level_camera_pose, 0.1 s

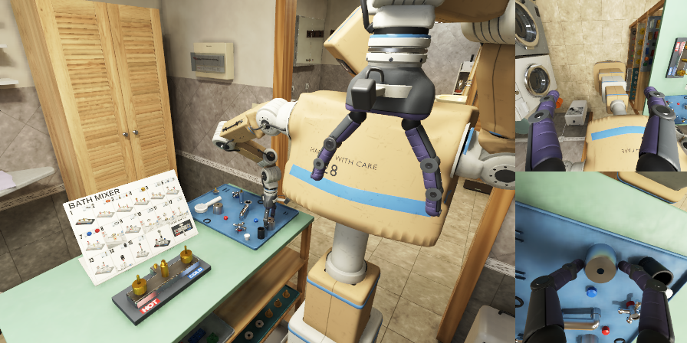R 63 724 1078, 0 100 1, -37 1 -93, 52, tips 0 -35 146, 0 34 146. L 148 165 329, -1 100 -1, -79 0 62, 126, tips 0 75 146, 0 -74 147. Base. Camera 759, 0 40 91, 100 -1 0
R516681520500600501463501407052t500500500i500500500 L537541332499600499421500562126t500500500i500500500 B500500500

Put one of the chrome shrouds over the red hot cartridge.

R516681520500600501463501407032t500509498i500486497
